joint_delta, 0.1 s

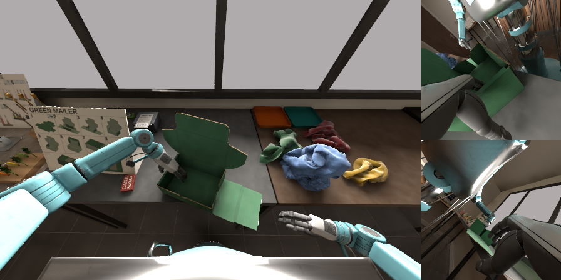R joints -26 49 -8 84 -30 73 49, 227 -276 873, 25 72 -64, 21 61 77, 54, tips 15 13 125, 21 81 126, 4 81 125. L joints 47 37 -61 82 87 -74 -79, 418 174 870, 4 7 -100, 34 94 8, 90, tips 15 5 124, 21 -102 125, 4 -98 125. Torso joints 399. Base. Head 0 49. Camera 117 0 1453, 66 0 -75, 0 -100 0

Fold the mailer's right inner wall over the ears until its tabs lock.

R521475482470493511487501t500500500i500500500m500500500 L500495491495485501506502t500500500i500503500m499494501 B500500500 E501500
